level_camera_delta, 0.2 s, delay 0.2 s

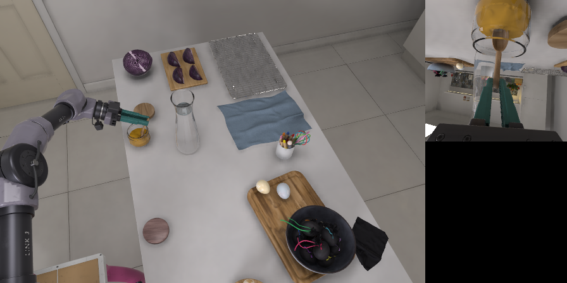R -249 897 709, 92 40 3, -4 3 100, 12. Camera 1013, 0 82 57, 100 0 0

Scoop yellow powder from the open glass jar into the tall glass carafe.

R503512500498500520494
